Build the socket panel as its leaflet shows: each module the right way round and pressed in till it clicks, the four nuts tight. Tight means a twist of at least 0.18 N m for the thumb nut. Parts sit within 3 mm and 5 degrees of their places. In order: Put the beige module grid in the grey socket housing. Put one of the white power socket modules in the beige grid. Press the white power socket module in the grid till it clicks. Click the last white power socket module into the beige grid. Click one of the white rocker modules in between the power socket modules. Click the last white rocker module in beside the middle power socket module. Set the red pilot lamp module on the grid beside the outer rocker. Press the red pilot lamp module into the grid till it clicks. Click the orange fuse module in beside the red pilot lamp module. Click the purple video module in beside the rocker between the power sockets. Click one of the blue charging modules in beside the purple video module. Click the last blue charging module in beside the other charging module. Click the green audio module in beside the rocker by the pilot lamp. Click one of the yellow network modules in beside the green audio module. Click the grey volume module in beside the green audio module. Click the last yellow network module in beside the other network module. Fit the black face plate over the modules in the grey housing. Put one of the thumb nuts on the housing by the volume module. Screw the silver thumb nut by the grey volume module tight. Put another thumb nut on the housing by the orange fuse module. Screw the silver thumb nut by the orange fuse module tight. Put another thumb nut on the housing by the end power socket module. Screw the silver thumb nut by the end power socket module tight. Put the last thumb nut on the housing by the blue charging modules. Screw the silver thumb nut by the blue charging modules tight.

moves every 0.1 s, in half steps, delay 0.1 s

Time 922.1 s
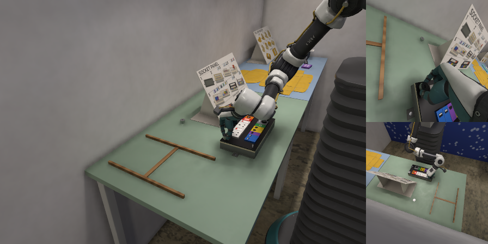C529 R537634460500600500468500595009t517530624i518563625m506545563r490543556l479542551e600577494

hold
hold
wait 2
Rt509521492i500480492
Rt503506498i500494498
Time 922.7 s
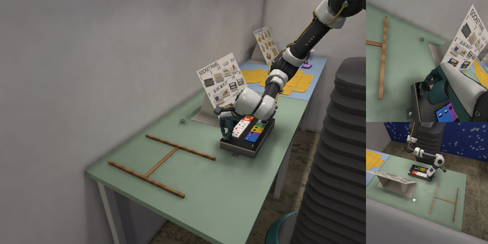C529 R537634460500600500468500595009t517530624i518563625m506545563r490543556l479542551e600577494

Rt500499500i501501500
Rt501497500i502503500
Rt501495500i501505500m500500501
Rt501491500i499511500m500499505r500500503l500500503
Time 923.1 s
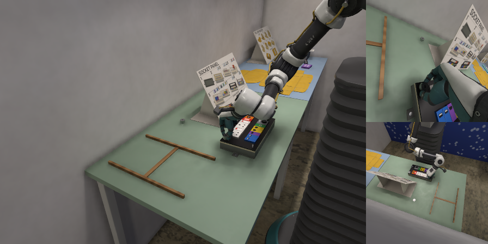C529 R537634460500600500468500595013t516527624i518565625m506545563r490543556l479542551e600577494

Rt499493500i498508500m500500506r500499504l500498505
Rt499496500i498504500m500500506r500498507l501497504
Rt499500500i498500500m500500506r500499504l501498504
R501494496m500499505r499500503l500500502
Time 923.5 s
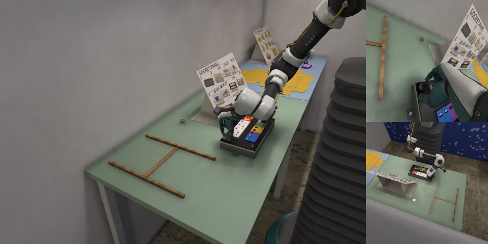C529 R537634460500600500468500595024t516520624i516574625m506544570r490541562l479540556e600577494

R501492496r500500502l500500502
R500488498r500500502l500500502
R500484500
R500478500r500499501
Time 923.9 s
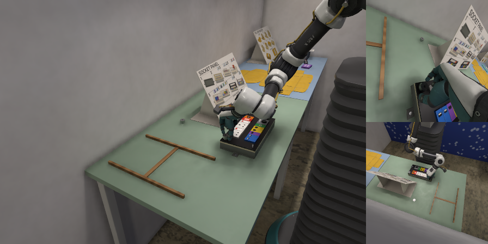C529 R537633460500600500468500595023t516520624i515574626m506543574r490541564l479540558e600576494

R500472498r500499501
R501468496l500499501
R501470496
Rr500500501
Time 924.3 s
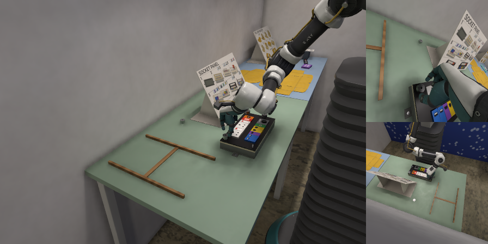C529 R537628460500600500468500595023t516520624i515574626m506543574r490541565l479539559e597574497

R500492498
hold
hold
hold
R493498503500494502500
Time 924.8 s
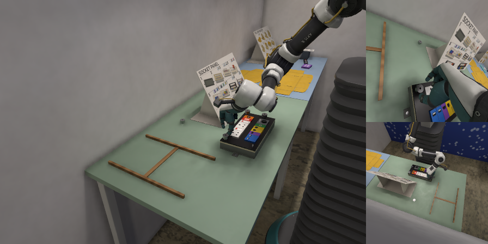C529 R537627460500600500468500595023t516520624i515574626m506543574r490541566l479539560e596572498

R484498507499488504500
R474496515501480504500
R467494521503476505500
R453494539507474504500
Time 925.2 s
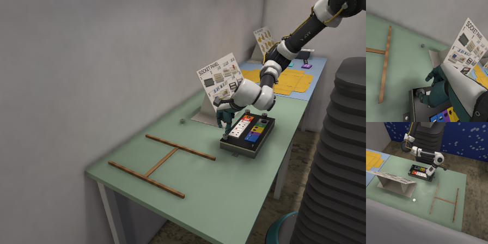C529 R534627462498600500460499592023t515520624i515574626m506543574r490541566l479539560e594569501

R441496553512478501500
R433500561515486497500
R433504563516494493500
R436506566514502493500
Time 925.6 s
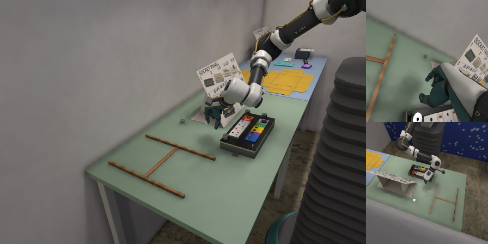C529 R522627473498600508448492585023t515520624i515574626m506543574r490541566l479539560e586558508

R440506569511506494500
R443506571507510495500
R444506576505512495500
R446506576501514496500
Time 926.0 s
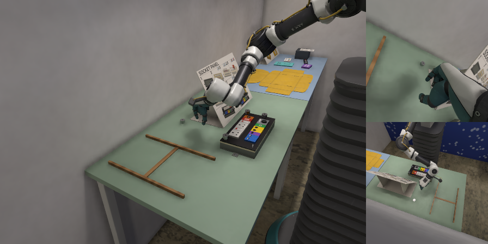C529 R510629487503599514452489587023t515520624i515574626m506543574r490541566l479539560e579552507

R446504576498514498500
R449502573496514501500
R454500570493516505500
R459500565490516506500
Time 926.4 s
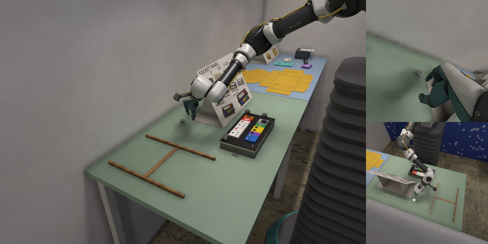C529 R500631502506599512460492591023t515520624i515574626m506543574r490541566l479539560e575549505

R464500560490514508500
R472504551490514508500
R478506544490512508500
R485512531490508506500
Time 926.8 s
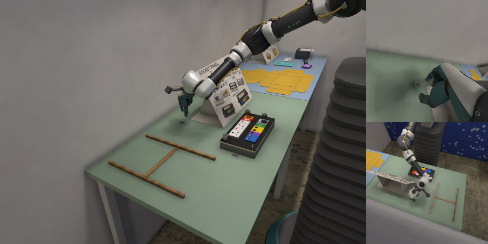C529 R493632514502600504470497595023t515520624i515574626m506543574r490541566l479539560e572548504

R492516519495504505500
R499516506497502503500
R502512498
hold
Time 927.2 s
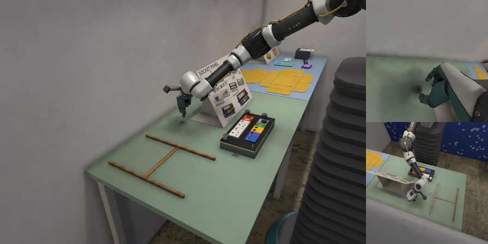C529 R491636517500600500473500596023t515520624i515574626m506543574r490541566l479539560e572552501

R505500497
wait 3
R502494498
R504492499
hold
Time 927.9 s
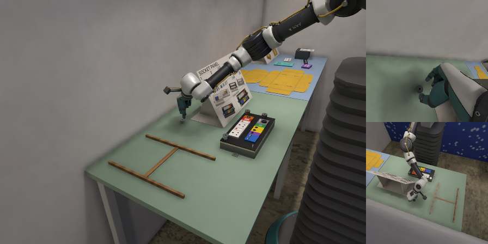C529 R491637517500600500473500596023t515520624i515574626m506543574r490541566l479539560e573553500

hold
hold
R501504496
R501516494
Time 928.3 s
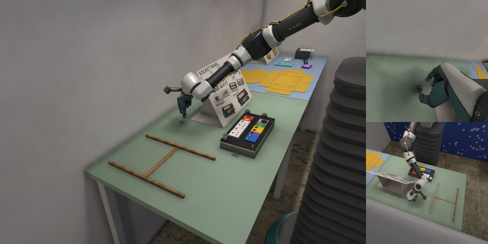C529 R491637517500600500473500596023t515520624i515574626m506543574r490541566l479539560e573552501

R503524495
R505524495502500500500
R505520495
R505516495
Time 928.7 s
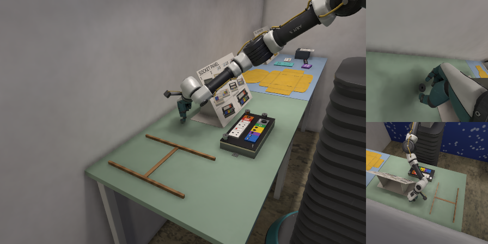C529 R491642517500600501473499596023t515520624i515574626m506543574r490541566l479539560e573558496

R504510499
R504506499
R502502498
hold
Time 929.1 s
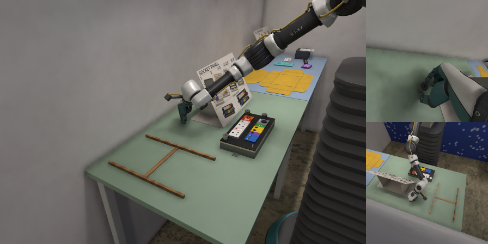C529 R492645517500600501473499596023t515520624i515574626m506543574r490541566l479539560e574561493

hold
hold
R502496498
R503498497
R503498497
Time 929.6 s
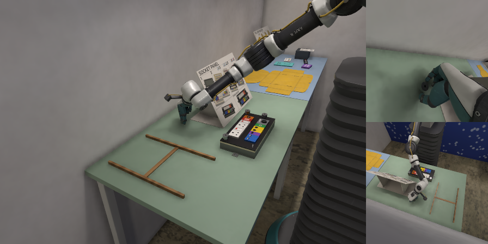C529 R491645517499600501473499596023t515520624i515574626m506543574r490541566l479539560e573561492

hold
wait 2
Rt500505500i500495500
hold
Ri500494500
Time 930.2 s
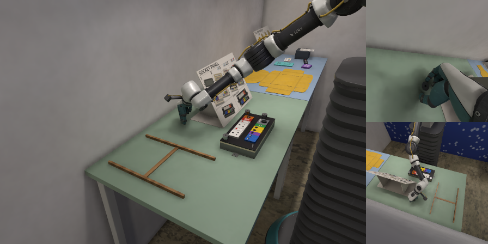C529 R491645517499600501473499596022t516521624i515573626m506543574r490541566l479539560e573562491

Rt500504500i500494500
Ri500494500
Rt499504500i500494500
Rt499504500i499499500
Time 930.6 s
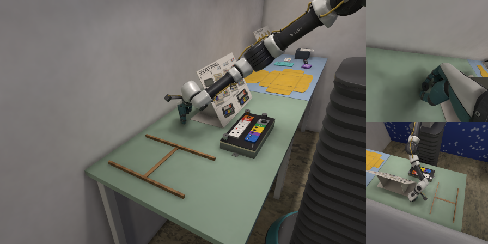C529 R491645517499600501473499596013t516527624i515566626m506543574r490541566l479539560e573562491

Rt500505499i501493498r500500499
Rt501514496i502484495m500500498r500500497l500501498
Rt502523492i504475490m500500497l501500497
Rt503526490i505474489m500500497r500500497l501500497
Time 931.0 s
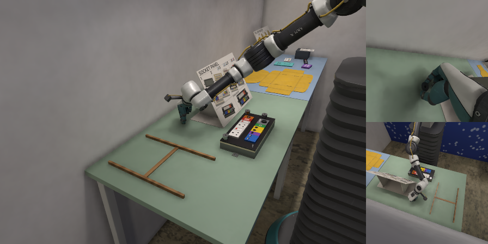C529 R491645517500600501473499596009t515529624i515563625m506543573r490541564l479539559e573562491

Rt502523492i504476491m500500497r500500497l501500497
Rt501514496i502485495m500500497r500500497
Rt501512497i502486496m500500497r500500497l500500498
Rm500500497r500500497l500500498
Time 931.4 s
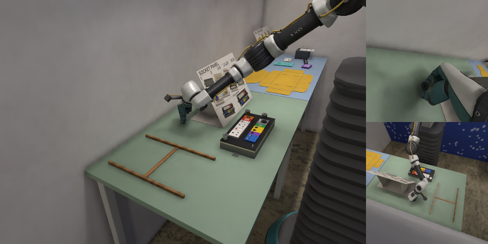C529 R491645517500600501473499596009t515529624i515562625m506543569r490540561l480539555e573562491

Ri502486496m500500497l500500498
Rt501514496m500500497r500501497l500501498
Rt501511497i502490497r500501498
Rt500504499i500497499m500500501r500500501l500500501
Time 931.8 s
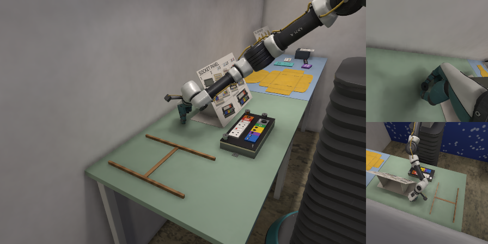C529 R491645517499600501473499596009t515529624i515562626m507544565r490541558l479540553e573562491

Rt500499500i500501500m500500502
Rt500497500i500503500
Rt500495500i500504500
Rt500494500i500506500m500500502r500500502l500500502
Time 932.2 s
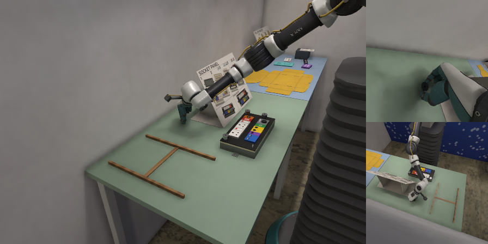C529 R491645517499600501473499596013t515526624i515565626m507544567r490541559l479539554e573562491

Rt500498500m500500505l500499503
Ri500502500
Rm500500505r500500502l501499502
R501496496m500500502l500500502
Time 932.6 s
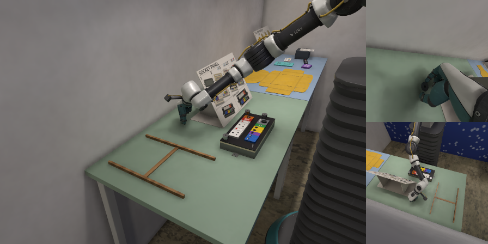C529 R491645517499600501473499596019t515523624i515570626m507543571r490540561l479538557e573562491

R499496496m500500502r500500502
R499496496r500500502
R499496496l500500501
Rr500500502
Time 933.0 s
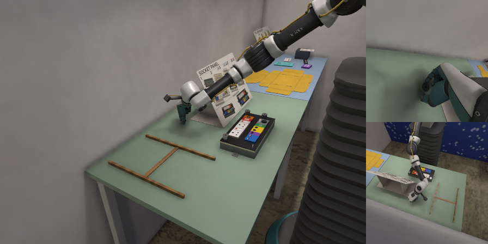C529 R491645516500600501473499596018t515523624i515570626m507543574r491540564l479539558e573562490

hold
Rl500501501
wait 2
Rt500505500i500494500
hold
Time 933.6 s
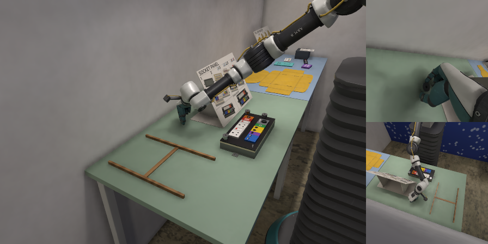C529 R490646516500600501473499596018t515523624i515570626m507543574r490540565l478539560e572563489

Ri500493499
Rt500501500i500493499
Rt501509498i502489497m500500499l501500499
Rt502519494i503481493m500500497r500500497l501500497
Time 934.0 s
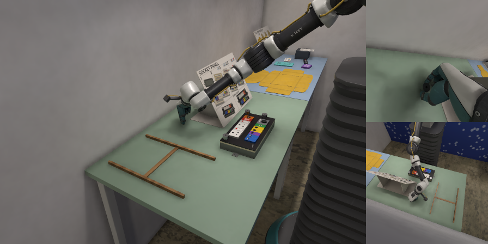C529 R490646516500600501473499596012t515526625i515564626m507543574r490540565l478539560e572563489

Rt503528490i505475490
Ri504476490m500500497
Rt503527490i501475489m500500497r499500497l500500498
Rt507516495i492482492m500500497l500500498
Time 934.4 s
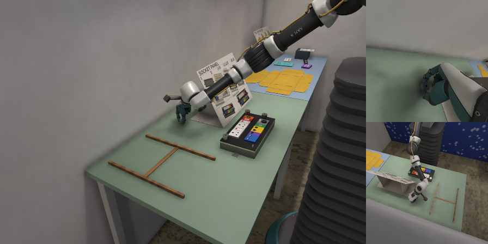C529 R490646516500600501473499596006t510532623i523561625m507543570r491540563l479539557e572563489

Rt510511498i500488496m500500497r500500497l501500498
Rt501503500i500497500m500500497r500501497l501501498
Rt501507498i501494498m500500497l500501498
Rt499497503i499506504m499500507r500500507l500499505
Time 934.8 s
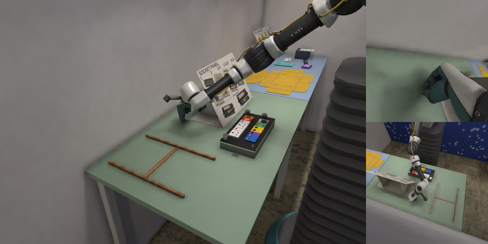C529 R490646516500600501473499596000t516539622i517551622m507543566r490541559l479540554e572563489

Rt500498503i499505504
Rt500499502i499503503l500499505
Rt500504500i500496500
Rt500505500
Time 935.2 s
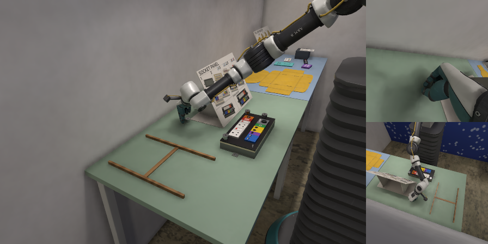C529 R490646516500600501473499596000t515538624i516555626m506543574r490540566l479539559e572563489

R504494499t500492500i500506500
R508490500t500478500i499521500
R510488502500502500500t500480500
R514490503500504500500i499515500
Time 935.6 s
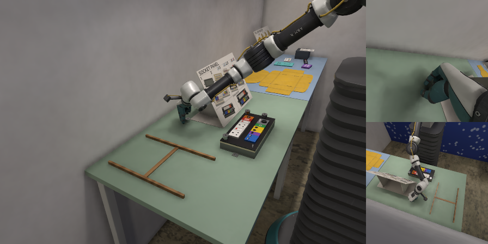C529 R491645516499600501473499596012t515527625i516565626m506544574r490540566l479539560e573562490

R514492503500506500500
R514494503500508500500t500498500
R514494503500508500500
R514496503500508500500
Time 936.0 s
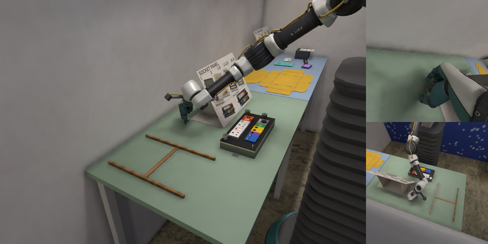C529 R493645517500600501477499597025t515519625i515575626m506544574r490540566l479539560e574561493

R513494505500506500500
R513494505500506500500
R514494503500508500500
R516496503500508500500
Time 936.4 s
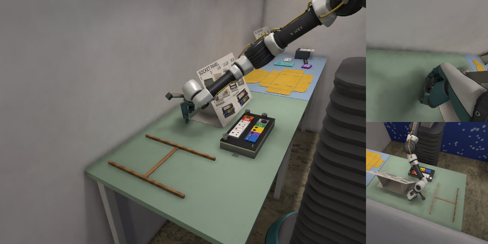C529 R495645519499600501481499598026t515518625i515575626m506544574r490540566l479539560e574560494

R514496503500506500500
R514494503500506500500
R512494501500506500500
R510494502
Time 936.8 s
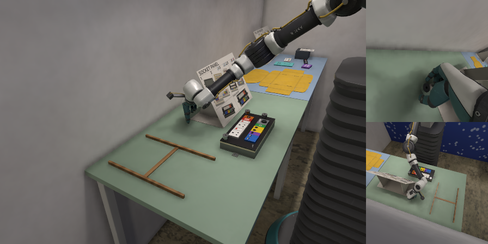C529 R497645519499600500486500599026t515518625i515575626m506544574r490540566l479539560e575559496

R508496502500502498500
hold
hold
hold
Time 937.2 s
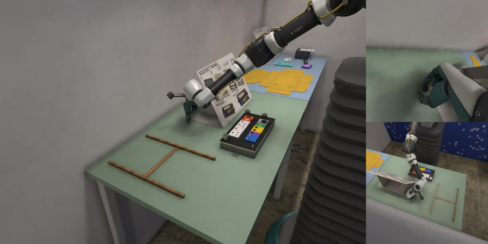C529 R498645520500600501488500599026t515518625i515575626m506544574r490540566l479539560e575559496

R503496497t500504499i500496499
Rt501509498i501490498m500500499r500500498l500500499
R505498495t500505499i500495499m501500500r500500499l501500500
Rt500509499i500491499m500500498r500500498l500501498
R505498497t499497501i499504501m500500501r500500501l500500501
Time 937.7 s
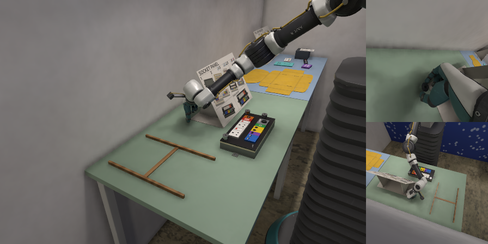C529 R498645520500600500488500599016t516525623i516568625m506543573r490540565l479539559e575559496

Rl500500501
hold
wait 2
R501494496
hold
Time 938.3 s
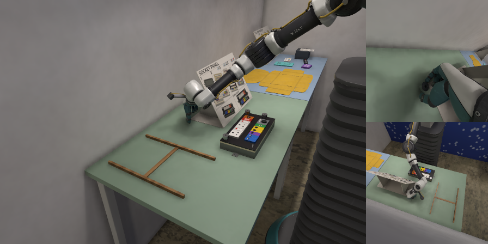C529 R498645520500600501488500599020t515522624i515571626m506543574r490540566l479539560e575560496

R500492498
hold
hold
hold
